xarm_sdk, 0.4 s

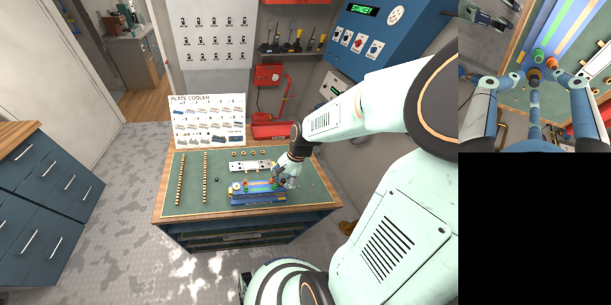R 362 -48 132, 0 0 -100, 100 1 0, 36, tips 0 -26 147, 23 13 147, -23 13 147. Base. Head -5 49. Camera 46 204 680, 66 -5 -75, -8 -100 0
arm.set_servo_cartesian([361.7, -48.1, 131.6, -179.9, 0.2, 90.8])
arm.set_gripper_position(216)
arm.move_thumb(0.0, -25.9, 146.7)
arm.move_index(22.7, 12.9, 146.8)
arm.move_middle(-22.5, 13.4, 146.9)
base.move(0.0, 0.0, 0.0)
head.move(-4.6, 48.6)

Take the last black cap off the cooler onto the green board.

arm.set_servo_cartesian([361.0, -47.9, 129.5, -180.0, 0.2, 90.8])
arm.set_gripper_position(156)
arm.move_thumb(0.0, -20.9, 146.7)
arm.move_index(18.0, 10.0, 146.6)
arm.move_middle(-17.5, 10.4, 147.0)
base.move(0.0, -0.1, 0.0)
